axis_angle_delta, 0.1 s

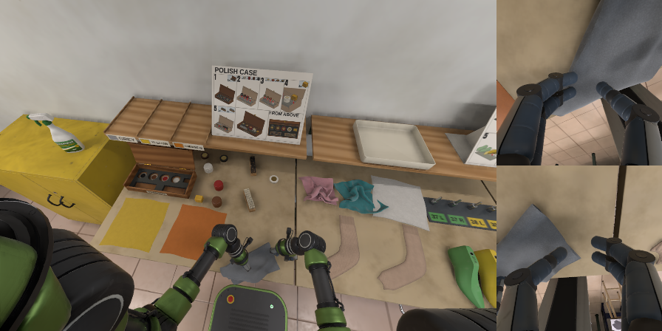R 328 -113 863, 0 0 -100, 0 -100 0, 31, tips 0 -25 145, 12 24 147, -12 24 147. L 282 76 837, 0 0 -100, -59 -81 0, 25, tips 0 31 146, 12 -11 146, -12 -11 147. Base. Camera 104 10 1811, 59 9 -80, 14 -99 0

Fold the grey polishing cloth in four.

right position: 0.0 0.0 0.0; gripper: 3.2; thumb: 0.0 0.0 0.0; index: 0.0 0.0 0.0; middle: 0.0 0.0 0.0
left position: -0.3 -0.5 -2.0; rotation: -0.05 -0.04 1.00 2.9; gripper: 1.5; thumb: 0.0 -1.2 0.0; index: 0.0 0.0 0.0; middle: 0.0 -0.1 0.0
base: 0.0 0.0 0.0
